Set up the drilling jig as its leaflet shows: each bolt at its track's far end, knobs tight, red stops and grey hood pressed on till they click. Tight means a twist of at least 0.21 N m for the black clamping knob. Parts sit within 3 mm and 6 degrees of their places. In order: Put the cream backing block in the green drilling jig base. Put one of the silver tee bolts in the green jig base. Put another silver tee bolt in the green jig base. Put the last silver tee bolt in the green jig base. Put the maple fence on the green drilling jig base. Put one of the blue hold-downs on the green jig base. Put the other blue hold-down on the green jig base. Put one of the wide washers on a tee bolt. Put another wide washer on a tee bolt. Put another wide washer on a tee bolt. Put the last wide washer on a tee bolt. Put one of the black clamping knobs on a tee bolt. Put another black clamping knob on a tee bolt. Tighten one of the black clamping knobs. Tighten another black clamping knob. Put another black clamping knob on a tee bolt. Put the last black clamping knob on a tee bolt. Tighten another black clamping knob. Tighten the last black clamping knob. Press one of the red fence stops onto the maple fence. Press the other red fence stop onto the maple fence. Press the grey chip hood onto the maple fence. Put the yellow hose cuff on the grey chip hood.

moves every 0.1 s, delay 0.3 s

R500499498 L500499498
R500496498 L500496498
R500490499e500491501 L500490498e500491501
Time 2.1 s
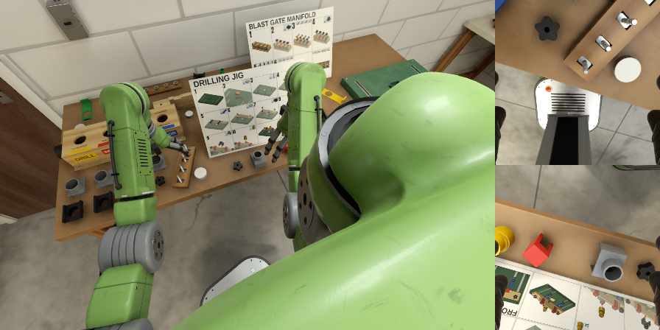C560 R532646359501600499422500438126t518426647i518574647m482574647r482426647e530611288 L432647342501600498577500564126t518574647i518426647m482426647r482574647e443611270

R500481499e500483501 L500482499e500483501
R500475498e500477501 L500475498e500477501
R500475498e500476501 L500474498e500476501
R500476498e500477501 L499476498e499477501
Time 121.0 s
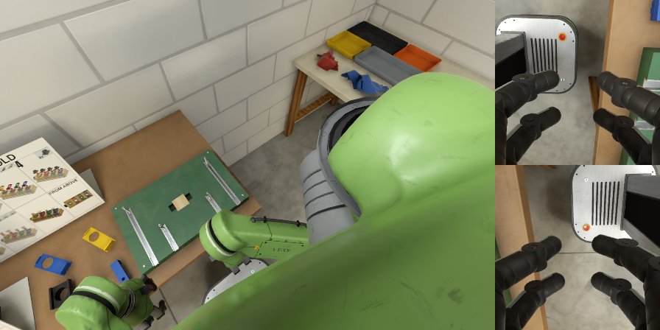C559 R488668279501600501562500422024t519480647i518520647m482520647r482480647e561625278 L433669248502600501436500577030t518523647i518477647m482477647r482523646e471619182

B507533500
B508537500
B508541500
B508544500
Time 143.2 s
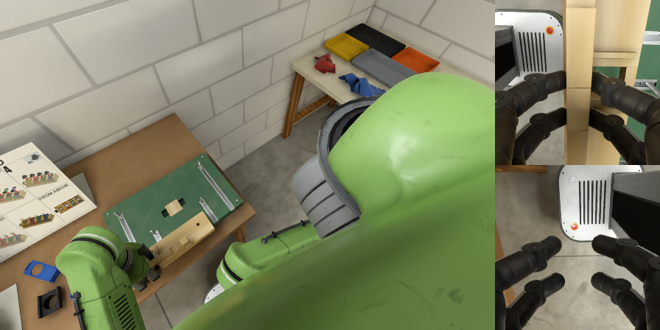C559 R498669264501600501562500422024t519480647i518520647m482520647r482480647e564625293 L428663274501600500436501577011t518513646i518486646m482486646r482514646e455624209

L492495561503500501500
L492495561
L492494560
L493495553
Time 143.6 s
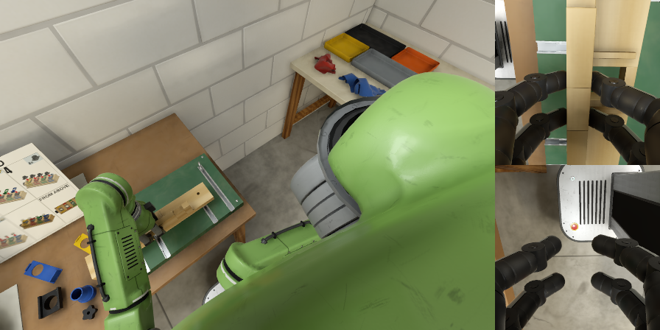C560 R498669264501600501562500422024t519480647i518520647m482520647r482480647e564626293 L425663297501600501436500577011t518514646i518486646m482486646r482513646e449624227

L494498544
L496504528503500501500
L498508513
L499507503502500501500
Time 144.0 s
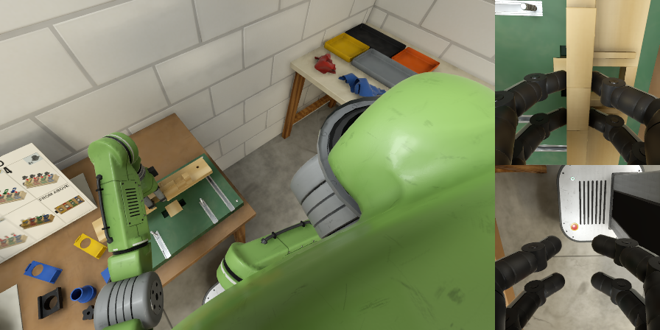C560 R498669264501600501562500422024t519480647i518520647m482520647r482480647e564626293 L422662324500600501436499577011t518514646i518486646m482486646r482513646e443620253

L498503499
Le499491498
hold
hold
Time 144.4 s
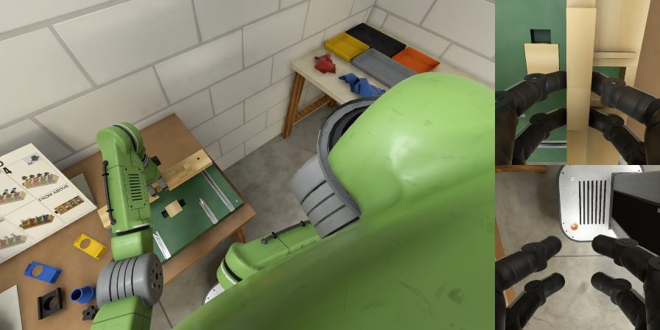C560 R498669264501600501562500422024t519480647i518520647m482520647r482480647e564626293 L421665330499600503436498577011t518514646i518486646m482486646r482513646e442621256

Le500495500
hold
hold
L501498498
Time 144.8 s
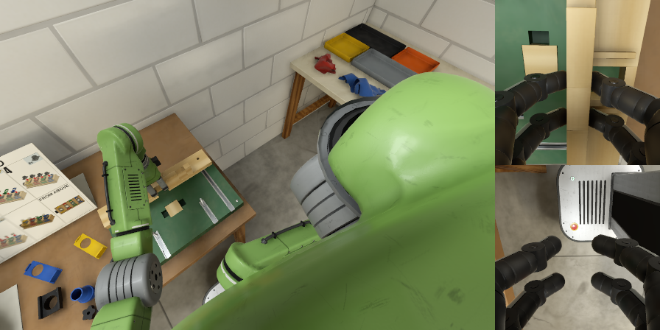C560 R498669264501600501562500422024t519480647i518520647m482520647r482480647e564626293 L420666330499600503436497577011t518514646i518486646m482486646r482513646e442620256

hold
hold
Re500501499 Le500496500
hold
hold
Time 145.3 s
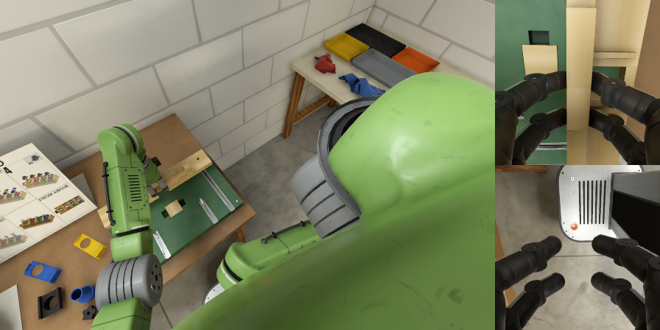C560 R498669264501600501562500422024t519480647i518520647m482520647r482480647e564626293 L421666330499600503436497577011t518514646i518486646m482486646r482513646e442620255

L499499498
L499500497
L499502497501499501500
L500503498
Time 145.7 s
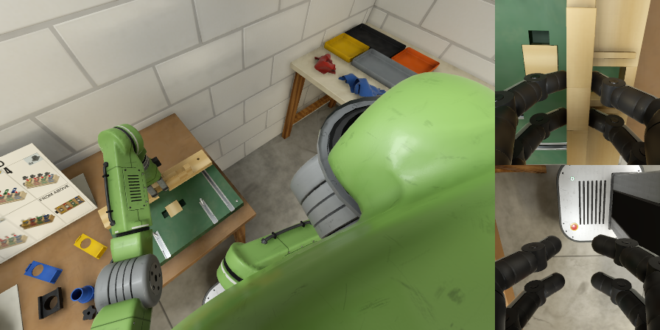C560 R498670264501600501562500422024t519480647i518520647m482520647r482480647e564626293 L421666330499600503436497577011t518514646i518486646m482486646r482513646e442619255

L500503499
L500502499
L500502499
L500502499
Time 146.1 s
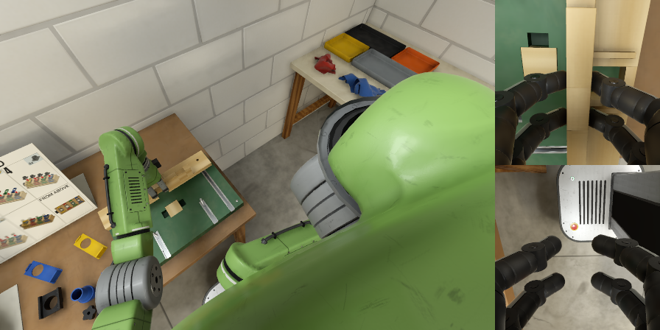C560 R498669264501600501562500422024t519480647i518520647m482520647r482480647e564626293 L420668330499600503436497577011t518514646i518486646m482486646r482513646e442621255

hold
hold
L500498499
hold
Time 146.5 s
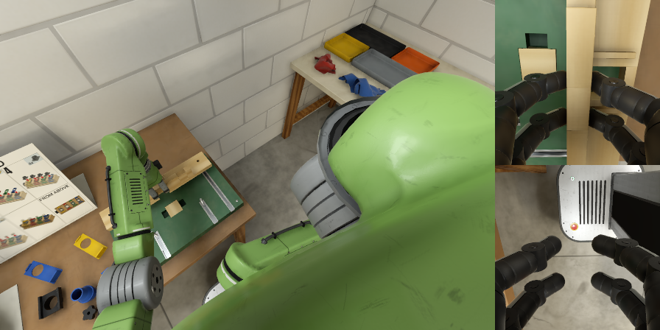C560 R498669264501600501562500422024t519480647i518520647m482520647r482480647e564626293 L420670330499600503436497577011t518514646i518486646m482486646r482513646e442621254

L500499499
L500503498
L500509498
L500512498
L500512498
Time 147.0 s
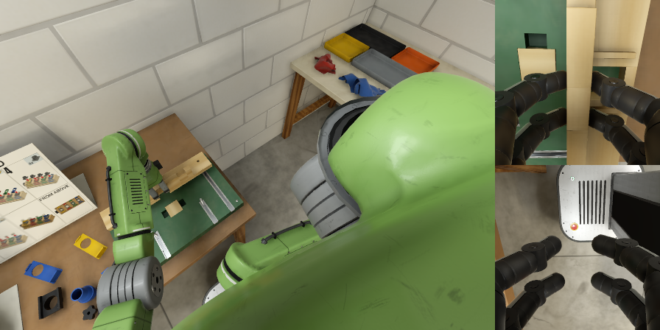C560 R498669264501600501562500422024t519480647i518520647m482520647r482480647e564626293 L420670330499600503436496577011t518514646i518486646m482486646r482513646e442621254

L500510498
L500508499
L500505499
L500503499
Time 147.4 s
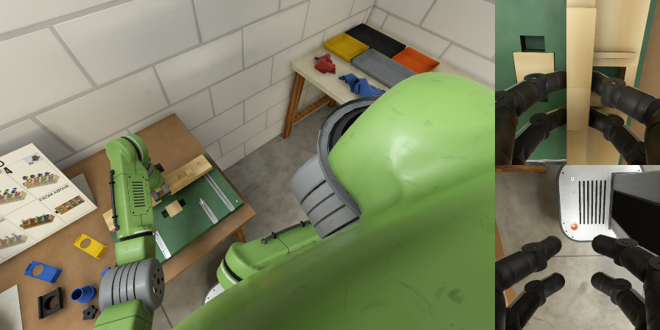C560 R498669264501600501562500422024t519480647i518520647m482520647r482480647e564626293 L420676330499600503436497577011t518514646i518486646m482486646r482513646e442624254

hold
hold
hold
hold
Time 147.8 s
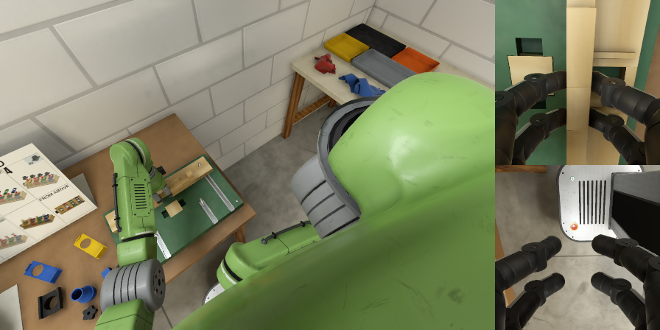C560 R498669264501600501562500422024t519480647i518520647m482520647r482480647e564626293 L420679330499600503436497577011t518513646i518486646m482486646r482513645e442624254

L500500498500500500500t500485493i500523488m500522490r500476488
Lt500501500i500501500m500501500r500499500
Li500499500m500499500r500501500
Lt500501500i500499500m500499500r500501500
L500501499t500501500i500499500m500499500r500501500
Lt500502500i500498500m500498500r500501500
Lt500508500i500492500m500492500r500507500
Lt500507500i500492500m500492500r500507500
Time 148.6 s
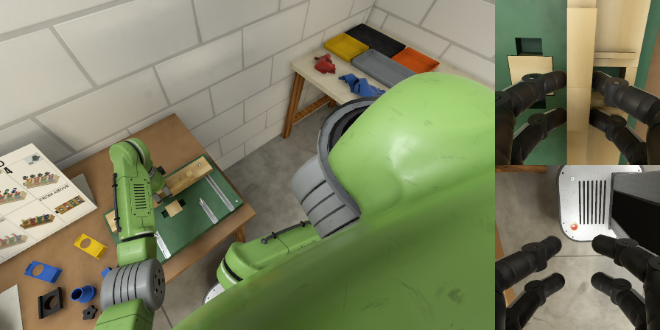C560 R498670264501600501562500422024t519480647i518520647m482520647r482480647e564626293 L420679330499600503436497577017t518517646i518484646m482484646r482516646e442624254

Li500494500m500494500
Lt500501500i500498500m500498500
L500493499
L500483499
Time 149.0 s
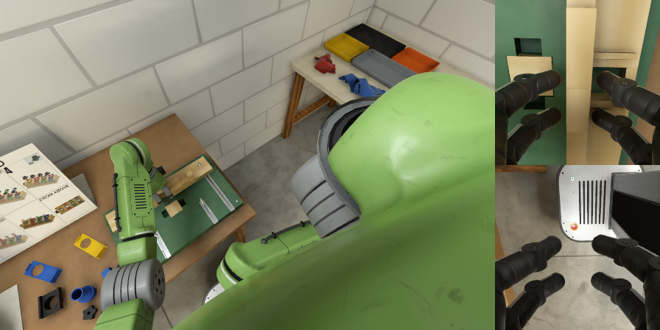C560 R498669264501600501562500422024t519480647i518520647m482520647r482480647e564626293 L420679330499600503436497577030t518523646i518477646m482477646r482522646e442624254

L497476488500494500500t500502500i500498500m500498500r500503500
L491477469500482499500
L485481452499471499500r500502500
L481486441499464498500
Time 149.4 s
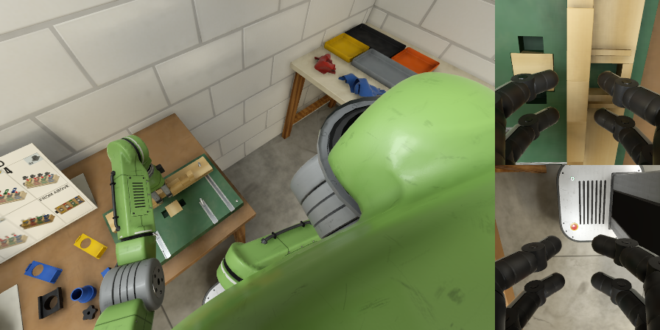C560 R498669264501600501562500422024t519480647i518520647m482520647r482480647e564626293 L419673328498600504434496575032t518524646i518476646m482476647r482524646e442623253

L480490437499461498500
L480492437498460498500
L483493443498464499500
L486493452498469499500
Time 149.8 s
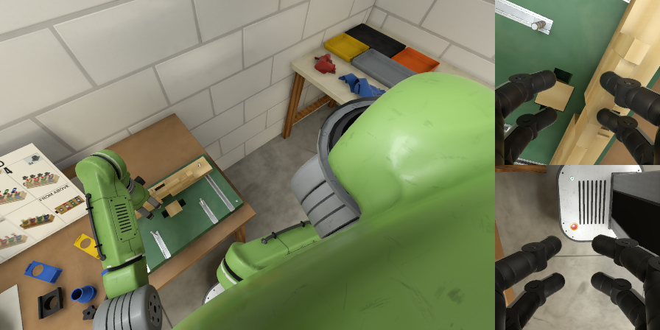C560 R498669264501600501562500422024t519480647i518520647m482520647r482480647e564626293 L412667306499600504406498535036t518526646i518474646m482474647r482526646e444626237

L490495465499477499500
L494497476499484499500
L497500486498491500500
hold
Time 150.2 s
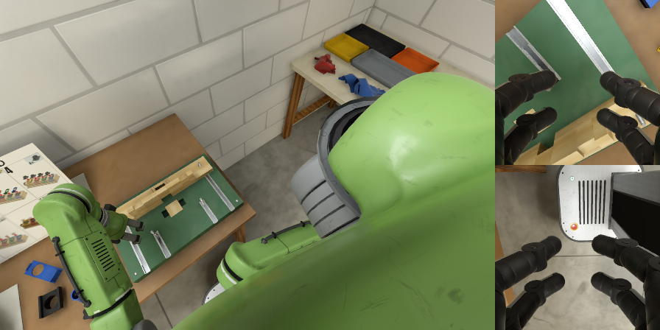C559 R498669264501600501562500422024t519480647i518520647m482520647r482480647e564626293 L407664287500600503400500494036t518526646i518474646m482474647r482526646e446626226

L499500498499499500500
hold
hold
hold
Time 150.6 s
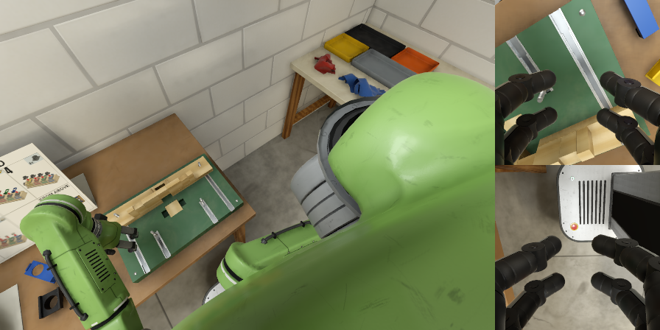C559 R498669264501600501562500422024t519480647i518520647m482520647r482480647e564626293 L406664282499600502401500483036t518526646i518474646m482474647r482526646e448626222

hold
L500500500
hold
L500500500
L500500500
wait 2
B500502500
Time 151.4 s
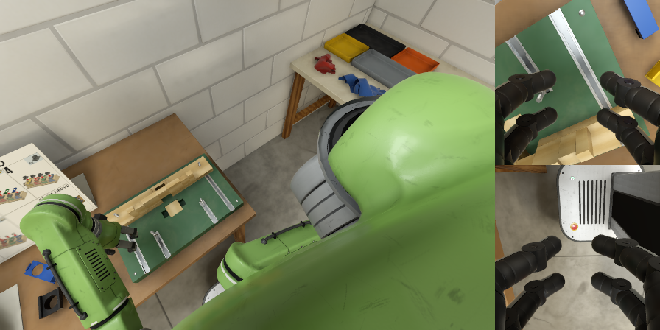C559 R498669264501600501562500422024t519480647i518520647m482520647r482480647e564626293 L406664282500600502401500483036t518526646i518474646m482474647r482526646e448626223

B500506500
B499510500
B499514500
B499518500
B499522500
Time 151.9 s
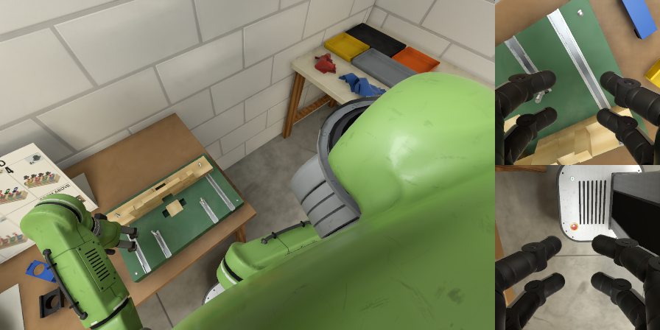C560 R497670264501600501562500422024t519480647i518520647m482520647r482480647e563626292 L405664281499600501401500483036t518526646i518474646m482474647r482526646e447626222

B498525500
B498529500
B498533500
B497537501
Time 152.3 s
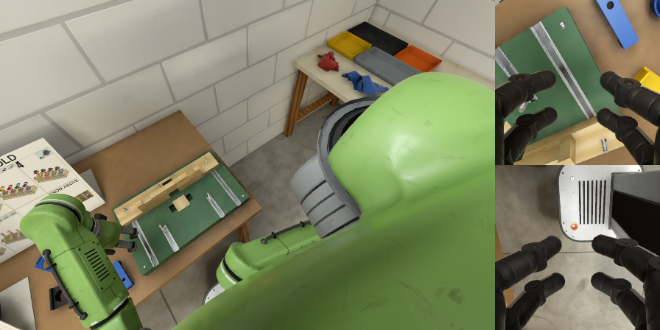C560 R498669264501600501562500422024t519480647i518520647m482520647r482480647e565626294 L405664282500600502401500483036t518526646i518474646m482474647r482526646e448626223

B497541501
B497544500
B497547500
B497550500
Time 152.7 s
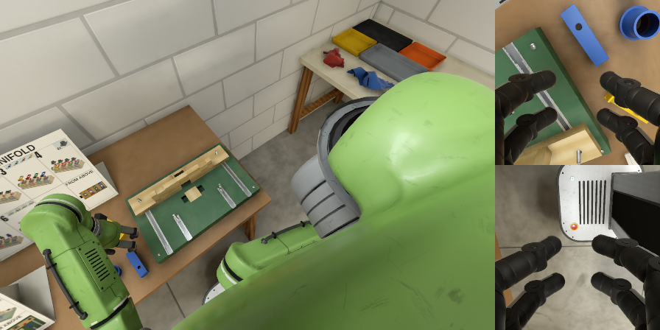C560 R497669264501600501562500422024t519480647i518520647m482520647r482480647e563626292 L405664282500600501401500483036t518526646i518474646m482474647r482526646e447626222

B497553500
B496555500
B496558501
B496560501
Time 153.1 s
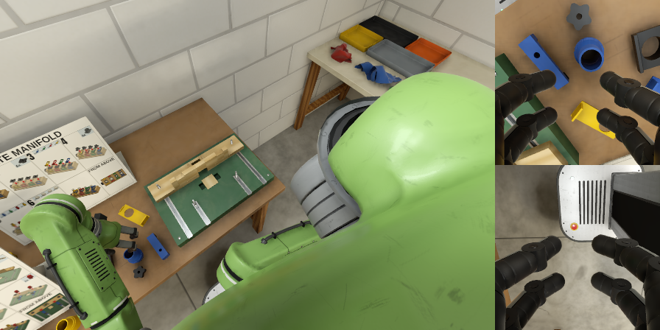C560 R498669264501600501562500422024t519480647i518520647m482520647r482480647e566626295 L405664282500600502401500483036t518526646i518474646m482474647r482526646e450626224

B496562500
B496564500
B496567500
B495568501
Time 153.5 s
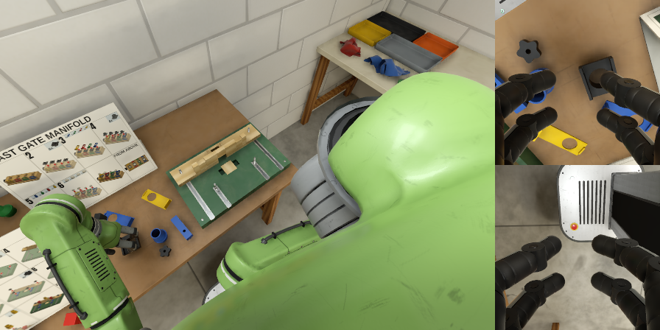C560 R498669264501600501562500422024t519480647i518520647m482520647r482480647e564626293 L405664282500600502401500483036t518526646i518474646m482474647r482526646e448626222

B495569501
B495570501
B496570500
B495571500
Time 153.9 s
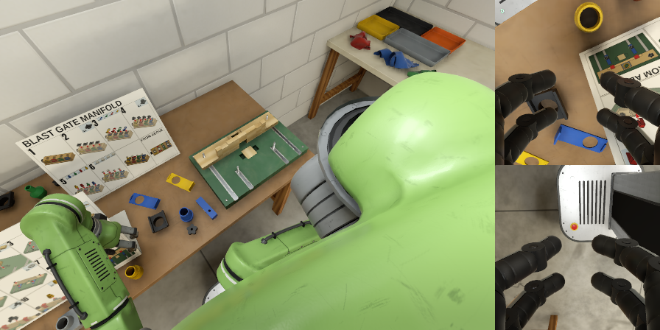C560 R498669264501600501562500422024t519480647i518520647m482520647r482480647e567626295 L406664282500600502401500483036t518526646i518474646m482474647r482526646e450626225

B495572500
B495572501
B496572501
B495571500
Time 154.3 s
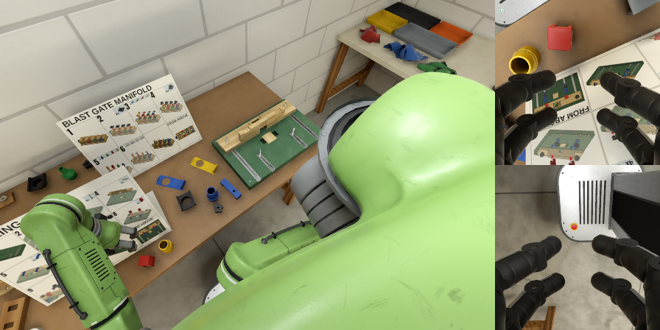C560 R498669264501600501562500422024t519480647i518520647m482520647r482480647e564626293 L406664282500600502401500483036t518526646i518474646m482474647r482526646e448626222

B495570500
B495570500
B496569501
B496567501
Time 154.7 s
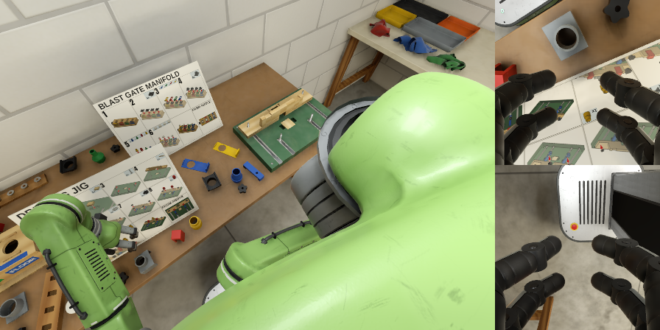C559 R498669264501600501562500422024t519480647i518520647m482520647r482480647e567626296 L406664282500600502401500483036t518526646i518474646m482474647r482526646e451626225

B496565501
B496564500
B496562500
B496560500
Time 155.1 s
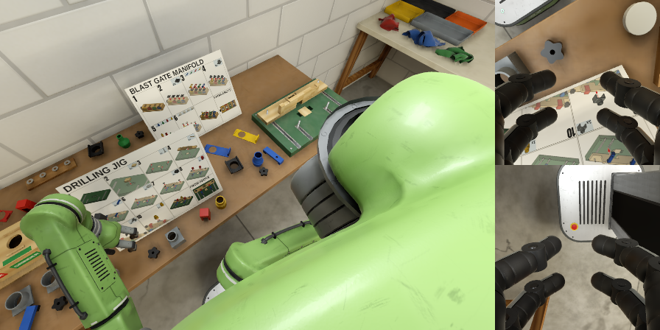C559 R498669264501600501562500422024t519480647i518520647m482520647r482480647e564626293 L406664282500600502401500483036t518526646i518474646m482474647r482526646e448626223

B496558500
B496555500
B496553501
B497550501
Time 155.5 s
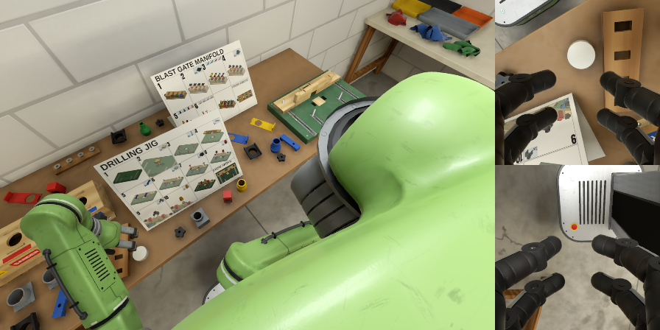C559 R498669264501600501562500422024t519480647i518520647m482520647r482480647e564626293 L406664282500600502401500483036t518526646i518474646m482474647r482526646e448626223

B497547500
B497543500
B497539500
B498536500
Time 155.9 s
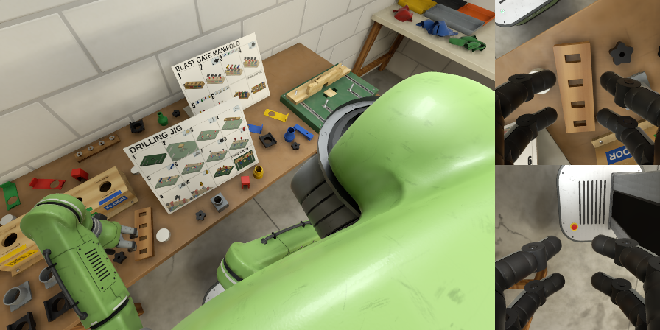C559 R498669264501600501562500422024t519480647i518520647m482520647r482480647e566626295 L406664282500600502401500483036t518526646i518474646m482474647r482526646e450626225

B498533500
B498529500
B498525500
B499521500
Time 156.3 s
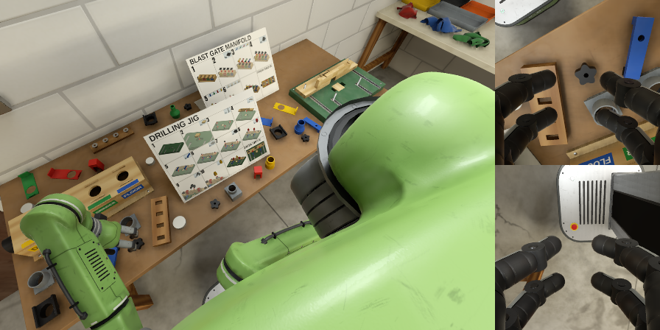C559 R498669264501600501562500422024t519480647i518520647m482520647r482480647e564626293 L406664282500600502401500483036t518526646i518474646m482474647r482526646e448626223

B499518501
B499513501
B499509500
B500505500
